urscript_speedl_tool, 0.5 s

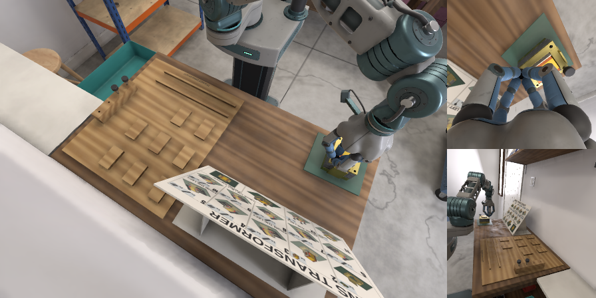R 311 516 221, 0 100 -1, 90 0 -43, 11, tips 0 -15 158, 15 0 157, 0 14 158, -15 0 158. Base. Camera 617, 1 91 42, 100 -1 0

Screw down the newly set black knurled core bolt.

speedl(in_tool([-0.001, 0.000, 0.000, 0.01, 0.00, 2.21]), a=5)
rq_move(235)
set_thumb([0.000, 0.001, -0.003])
set_index([0.000, 0.000, 0.000])
set_middle([0.000, 0.002, -0.001])
set_ring([0.002, 0.000, 0.000])
set_base([0.000, 0.000, 0.000])
